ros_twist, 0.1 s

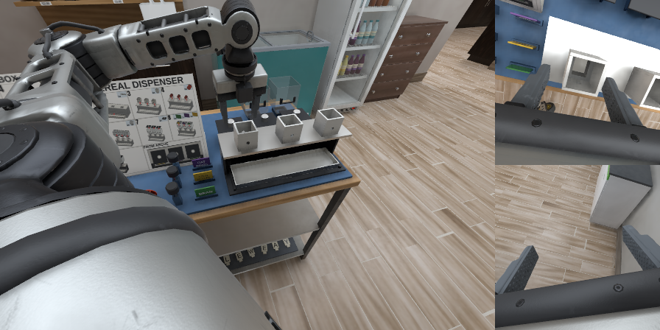R 413 -356 461, 77 -36 -53, -18 -92 36, 110. L 394 382 245, 13 17 -98, 88 -47 3, 68. Base. Head 45 46. Camera 97 57 512, 49 49 -72, 71 -71 0

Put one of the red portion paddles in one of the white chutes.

right_twist: {linear: {x: 0.000, y: 0.000, z: 0.000}, angular: {x: 0.00, y: 0.00, z: 0.00}}
right_gripper: {position: 0.110}
left_twist: {linear: {x: -0.154, y: 0.083, z: -0.039}, angular: {x: -0.33, y: -0.21, z: 0.80}}
left_gripper: {position: 0.036}
cmd_vel: {linear: {x: 0.000, y: 0.000}, angular: {z: 0.00}}
head: {pan: 0.00, tilt: 0.00}
